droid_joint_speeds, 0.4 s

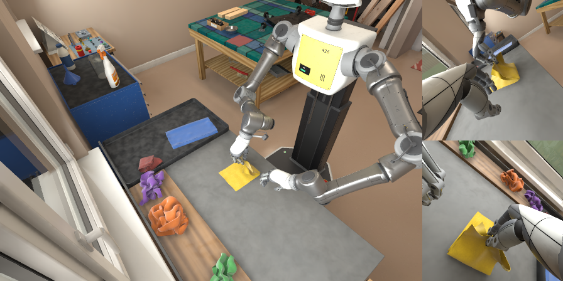R joints 40 10 -50 96 16 -97 62, 603 29 101, -20 -1 -98, 98 1 -20, 0, tips 17 40 136, 25 55 136, 6 55 137, -11 51 132. L joints 50 65 -83 86 -28 31 83, 590 218 100, 7 -25 -96, -26 93 -26, 35, tips 14 -25 134, 24 -76 135, 6 -77 135, -11 -77 132. Torso joints 791. Base. Camera 1134 607 1061, -37 -59 -72, -81 59 -7

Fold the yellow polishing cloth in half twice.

[0.14, 0.04, -0.02, -0.17, 0.27, 0.04, 0.02, 1.00, 0.000, 0.000, 0.000, 0.000, 0.000, 0.000, 0.000, 0.000, 0.000, 0.000, 0.000, 0.000, 0.00, 0.00, 0.00, 0.01, 0.00, 0.00, 0.00, 0.66, 0.000, 0.000, 0.000, 0.000, 0.000, 0.000, 0.000, 0.000, 0.000, 0.000, 0.000, 0.000, -0.001, 0.000, 0.000, 0.000]
